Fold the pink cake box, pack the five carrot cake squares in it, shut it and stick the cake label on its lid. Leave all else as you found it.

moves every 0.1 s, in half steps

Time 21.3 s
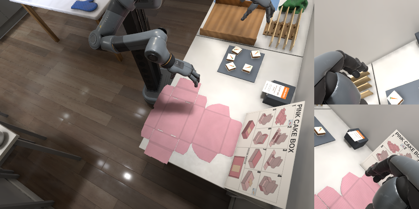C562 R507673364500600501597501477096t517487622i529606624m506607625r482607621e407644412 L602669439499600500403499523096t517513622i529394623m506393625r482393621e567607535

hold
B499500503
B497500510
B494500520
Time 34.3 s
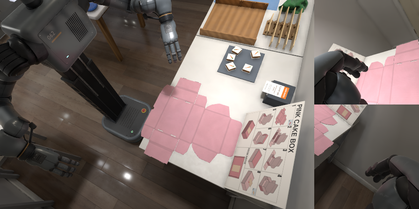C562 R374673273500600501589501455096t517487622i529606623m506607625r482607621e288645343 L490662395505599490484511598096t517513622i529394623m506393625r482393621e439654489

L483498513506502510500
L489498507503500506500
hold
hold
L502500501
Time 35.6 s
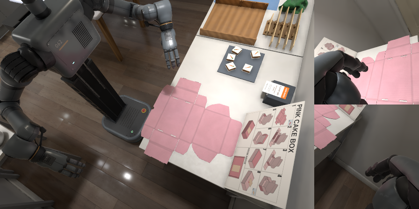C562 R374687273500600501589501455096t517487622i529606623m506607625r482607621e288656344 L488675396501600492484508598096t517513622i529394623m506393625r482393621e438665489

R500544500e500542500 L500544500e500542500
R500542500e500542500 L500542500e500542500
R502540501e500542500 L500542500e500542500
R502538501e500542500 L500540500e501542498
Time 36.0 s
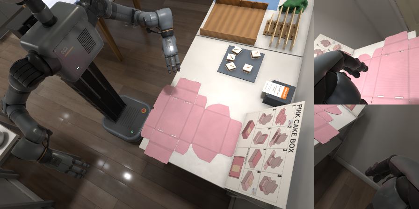C562 R374697273500600501589501455096t517487622i529606623m506607625r482607621e288665344 L488685396501600492484508598096t517513622i529394623m506393625r482393621e438675489

R500540500e500542500 L500540500e501542498
R500542500e500542500 L500542500e500542500
R500542500e500542500 L500542500e502542501
R500542500e500542500 L500542500e500542500
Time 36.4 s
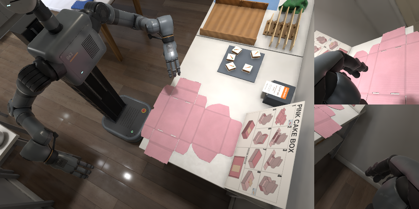C562 R374706273500600501589501455096t517487622i529606623m506607625r482607621e288674344 L488694396501600492484508598096t517513622i529394623m506393625r482393621e438684489

R500542500e500542500 L500542500e500542500
R500542500e500542500 L499542502e500542500
R500542500e500542500 L499542502e500542500
R500540500e500542500 L500540500e503542499
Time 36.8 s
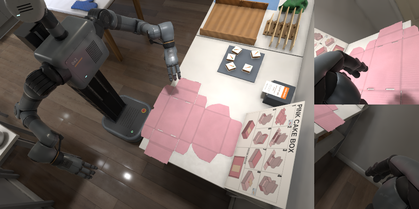C562 R374715273500600501589501455096t517487622i529606623m506607625r482607621e288683344 L488703397501600492484508598096t517513622i529394623m506393625r482393621e438693489

R500542500e500544500 L500542500e503542499
R500544500e500544500 L500544500e501544498
R500544500e500544500 L500544500e501544498
R500542500e500542500 L500542500e501542498
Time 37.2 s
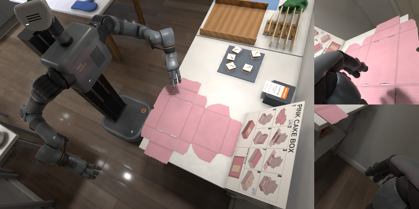C562 R374725273500600501589501455096t517487622i529606623m506607625r482607621e288693344 L488713396501600492484508598096t517513622i529394623m506393625r482393621e438703489

R500540500e500542500 L500540500e503540499
R500532500e499540497 L500532500e505538499
R500522500e499534497 L500524500e506532497
R500512500e498518499 L500512500e504518498
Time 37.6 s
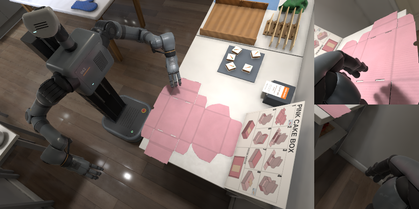C562 R374731273500600501589500455096t517487622i529606623m506607625r482607621e288702343 L488719396501600492484508598096t517513622i529394623m506393625r482393621e439711489

hold
hold
hold
Lm500505500r500501500
Lm500529497r502518501
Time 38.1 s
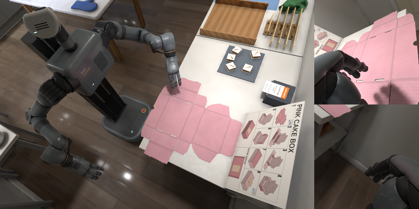C562 R374731273500600501589500455096t517487622i529606623m506607625r482607621e288702343 L488719396501600492484508598096t517513622i529394623m506397625r482394621e439712489

Li500501500m500553478r504548490
Lm500553461r505562462
Lm500531456r503545450
Lm500511472r501518461
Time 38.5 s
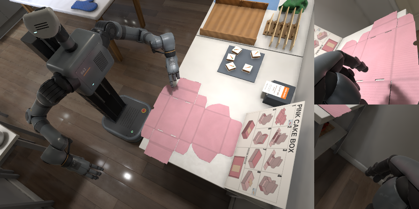C562 R374731273500600501589500455096t517487622i529606623m506607625r482607621e288702343 L488719396501600492484508598072t517513622i529395624m506455582r487460579e439712489

Lm500501489
Lm500501497r500501494
Lr500499496
Rm500495500r500499500 Lr500499497
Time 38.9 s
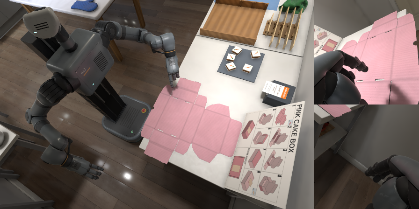C562 R374731273500600501589500455096t517487622i529606623m506607625r482607621e288702343 L488719396501600492484508598071t517513622i529395623m506456575r487460568e439712489

Rm500471496r502482501
Rm500447478r504452490
Ri500499500m500448461r505438462
Rm500469457r503457451
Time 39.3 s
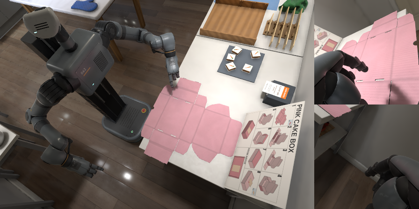C562 R374731273500600501589500455073t517487622i529605624m506549595r487547598e288702343 L488719396501600492484508598071t517513622i529395623m506456575r487460567e439712489

Rm500489472r501483463
Rr500497481
Rr500500492
R503500502500498500500t500502501i499494502r500500495 Lt500498501i499506502
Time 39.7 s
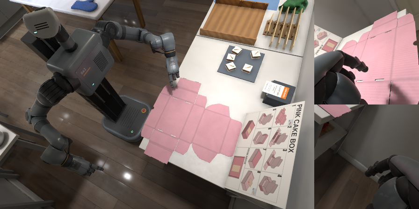C562 R374731273500600501589500455071t517487622i529605624m506544576r487540568e288702343 L488719396501600492484508598071t517513622i529395624m506456575r487460567e439712489

R532496517501484498500t500507502i499487502 L498506499t500493502i499513502
R569492533499466497500t500511502i499485499e505486447 L498510496t500489502i499516499
R588490543499456497500t500511501i499489497e509482429 L499514495t500489501i499511497
R590490544500456496500t500511498i499491490 L499514495t500489498i500509490
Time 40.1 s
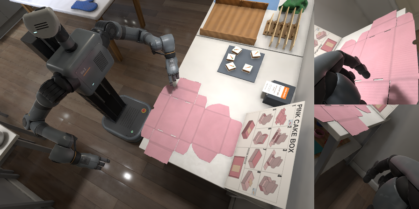C562 R388730281501600501598499479050t517499624i527587623m506544575r487540567e289700334 L488721396501600492484508598050t517501624i527413623m506456575r487460567e438712489

R590490544501456494500t500510493i499489485 L496514495t500490493i499511485
R591492542500456496500t500511487i500494491 L498512496t500489487i500506491
R590492541500456496500t500510486i500497494 L498512496t500490486i500503494
R588490540501456494500t500508498i500496499m500500499r500500499 L499512497502500501500t500492498i500504499m500500499r500500499
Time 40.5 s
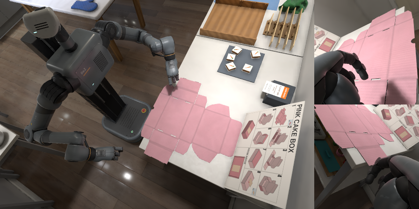C562 R408728290504600502599496512031t517513610i527578610m506544575r487540567e299700317 L487724395501600492484508598031t517487610i527422610m506456575r487460567e437713489

R588488540501456494500t500498501i500499498r500500499 L498510499t500502501i500501498
R590486541500456496500t500501500i500499500 L498508499t500499500i500501500
R590490544500462496500t501509494i500493497m500500498r500500498 L498510499t500499495i500499499
R588496547500468496500t500502495i500501499m500500501r500500501 L499510497r500500501
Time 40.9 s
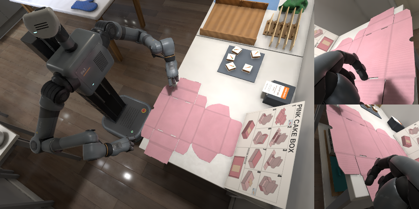C562 R428726299505600504591494541023t518519610i526573608m506544574r487540565e315699301 L487726394501600493484508598029t517485610i527423609m506456574r487460566e437713489

R586504551500478496500m500500501r500500501 L499508497
R585508552502488497500 L499506497t500500499
R576510552501494498500 L498506499
R564508545 L498506499
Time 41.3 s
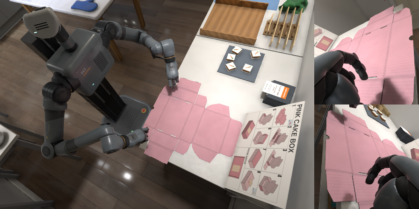C562 R445727310505600504587493550029t517515608i527578608m506544575r487540567e333701294 L487728394501600492484508598029t517485608i527423609m506456574r487460567e436714489

R538504530
R513500513
hold
hold
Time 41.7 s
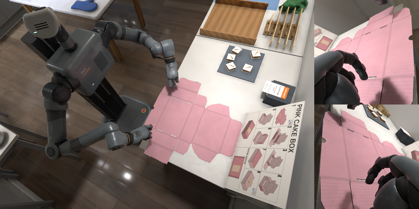C562 R448728313506600504587493549029t517515608i527578608m506544575r487540567e338702293 L487728394501600492484508598029t517485608i527423609m506456574r487460567e436714489

R484518511506500490500 L524506463498500499500
R467534525511500481500e431532543 L549512429496500500500
R459542529513502478500 L556510412496500500500
R461542526513502478500 L550508411497502498500
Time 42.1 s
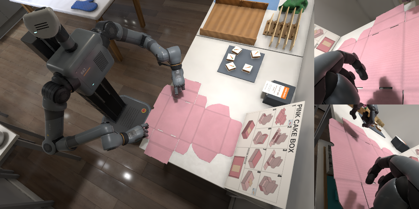C562 R442734318519597512585477547029t517515608i527578608m506544575r487540567e326707301 L496730379500600490484510598029t517485608i527423609m506456574r487460567e444714478

R475546522513500478500 L549514420495500497500
R489552519512500479500 L548522431495500497500
R506544513510500483500 L535534453497500498500
R522532510507500488500 L522546474
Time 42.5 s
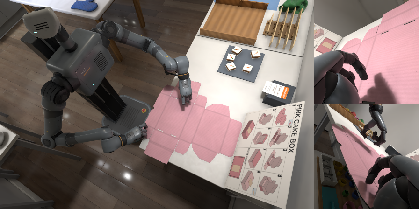C562 R441744322533592520581461545029t517515608i527578608m506544575r487540567e318712310 L504736366501599488485512598029t517485608i527423609m506456574r487460567e451713465

R534516513 L511552490
R538502515 L504550498
R524486510497500505500 L500530500
R508472502495500509500 L499516502
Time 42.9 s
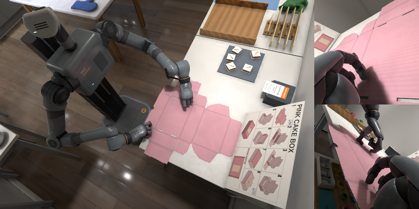C562 R447743324532593519581463545029t517515608i527578608m506544575r487540567e324714310 L505742365502599488484512598028t517484607i527423609m506456574r487460567e450715464

R502470497495500509500
R504468498497500505500 Lt500502501
R510464506500500500500
R516460516503500495500 L498514499497500501500
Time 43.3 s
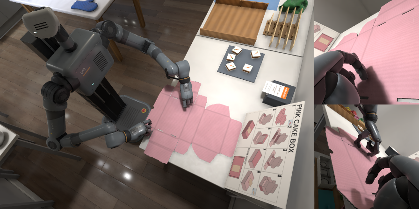C562 R448736325530594518582465546030t517515608i527578608m506544575r487540567e326713307 L505742365502599488484512598028t517484607i527423609m506456574r487460567e450714464

R522462522 Lt500502501
R526468527 L499516502t500502501
R530478532498500503500
R531486534496500507500
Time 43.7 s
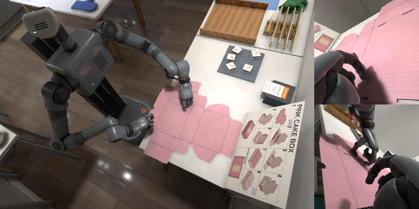C562 R453729331530594518582465546030t517515608i527578608m506544575r487540567e332714306 L505742365502599488485513598029t517485608i527423609m506456574r487460567e450715464

R534494541493500512500 Lt501502501
R535502544492500514500t500501499
R530512536492500514500
R524524526493500512500
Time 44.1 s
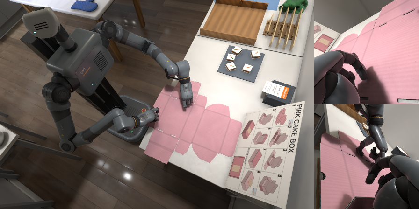C562 R459731339521597512585476548029t517516607i527578608m506544575r487540567e344716304 L505742365502599488485512598029t517484608i527423609m506456574r487460567e450715464

R514538515
R508548507t501500500
R503544502 L499516502
R503532502500500500500 Lt501503501
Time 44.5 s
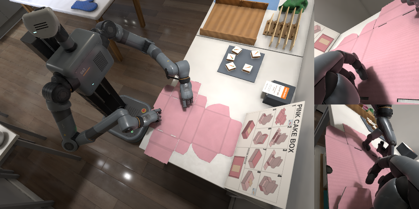C562 R461739340519598511585478548028t518516607i527578608m506544575r487540567e346717306 L505742365502599488485512598028t517484608i527423609m506456574r487460567e450715464

R503520502t500499500
R503502499
R498474492e500498496
R492442479e500488484
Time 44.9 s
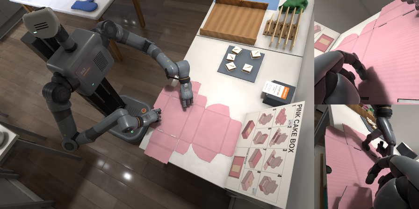C562 R460736339519598511585478548029t518516608i527578608m506544575r487540567e346718306 L506742365502599488485513598029t517485608i527423609m506456574r487460567e450715464

R482424459t500499500e493474473
R477426445
R484454460
hold
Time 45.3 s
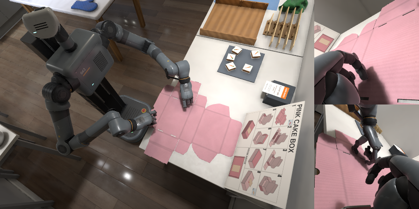C562 R456724331519597511585478548029t518515608i527578608m506544575r487540567e343712301 L505742365502599488485513598029t517485608i527423609m506456574r487460567e450715464

R503500499
hold
hold
hold
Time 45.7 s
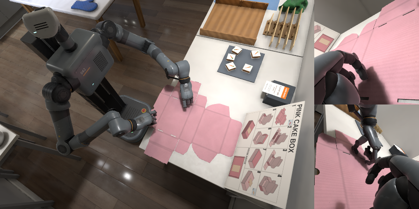C562 R456724331519598511585478548029t518515608i527578608m506544575r487540567e343712300 L506742365502599488485513598029t517485608i527423609m506456574r487460567e450715464

R503502499
R504502498 Lt500503501
hold
R503502499
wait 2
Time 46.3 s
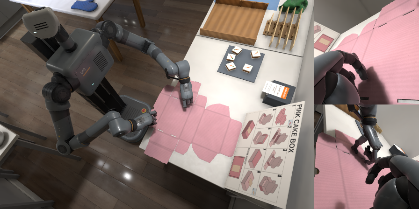C562 R456724331519598511585478548029t518515608i527578608m506544575r487540567e344712300 L505742365502599488485513598029t517485608i527423609m506456574r487460567e450715464

R526492483499500502500 L496480511
R551486465 L489448523497500501500
R565490464498500503500 L476448549493500500500t500500499e478506545
R568500471496500507500 L459476573491500499500t500498499
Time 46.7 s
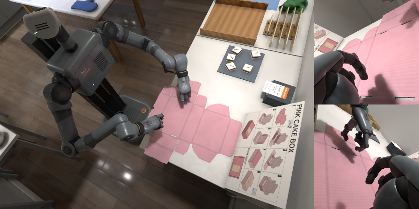C562 R467722324516598510585481548029t518515608i527578608m506544575r487540567e353710298 L502734372502599485484515598031t517487608i527423609m506456574r487460567e448715469

R570506476496500507500 L450492584491500499500
R568510475496502507500 L447496582491500499500
R557520478497502505500 L438506573489500498500
R544530480496500502500 L428516567489502498500
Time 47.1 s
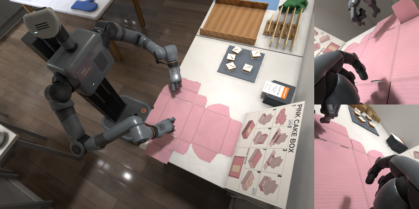C562 R480725320511599508587486548029t518515608i527578608m506544575r487540567e368706297 L491734388504598478484522596029t517485608i527423609m506456574r487460567e433717487

R525542489497500501500 L422522561487502499500
R510550494 L427528552485500498500e388504548
R503554499 L453544525480500498500
R500554500 L485554494479500497500
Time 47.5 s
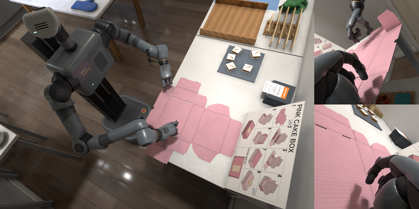C562 R483736318511599507587487548029t518515608i527578608m506544575r487540567e370708299 L477742397506593464485536592029t517485608i527423609m506456574r487460567e411719497

R501552498 L508540467487500499500
R501546498 L515512455
R498528499 L511486469506500501500
Rt499500500 L503472490511500502500
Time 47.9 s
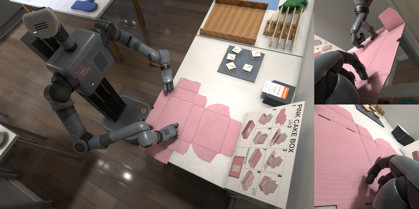C562 R483742318511599506587487548028t517516607i527578608m506544575r487540567e369710301 L479743390506593463485537592029t517485608i527423609m506456574r487460567e413721492

L505470499509500501500
Rt500498501 L506470497506500501500
L501466487499500502500
L495462476494500499500
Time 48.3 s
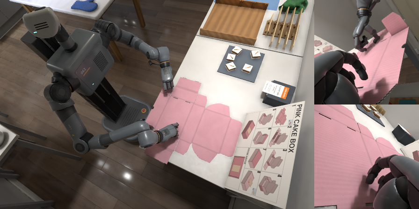C562 R483742318511599506587488548028t517516607i527578608m506544575r487540567e369710301 L479736389505594465485535592030t517485608i527423609m506456574r487460567e417721492

Rt500498501 L493466468t500499500
L492470463
Rt500498501 L492478458503500502500
Rt500497501 L492486454508500502500e530510464
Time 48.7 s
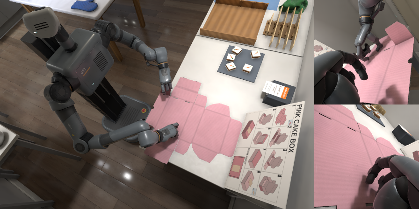C562 R483742318511599506587488548029t517516607i527578608m506544575r487540567e369710301 L477730381505594466485535593029t517485608i527423609m506456574r487460567e422722488

L491496448512500503500
L489502447517500503500
L491512453517500503500t500499499
L495524462512500503500m500500501
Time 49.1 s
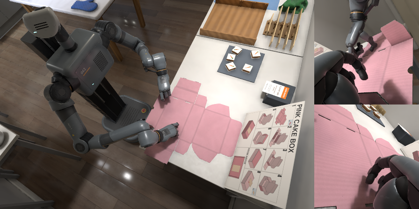C562 R483742318511599506587488548029t517515608i527578608m506544575r487540567e369710301 L474731371503597477485524596029t517485608i527423609m506456574r487460567e430723478

R498518499 L498538480506500501500
L500548493
L500546496
L499536495
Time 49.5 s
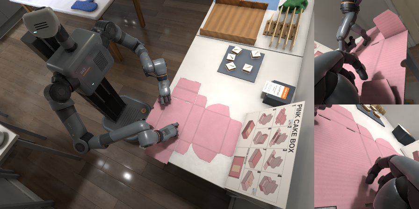C562 R483742318511599506587488548029t517515608i527578608m506544575r487540567e369710301 L474740369503598478485522596028t517484607i527423609m506456575r487460567e429724477

L500520496
Rt500497501 L503502499t500501500
L508474507
L512440519
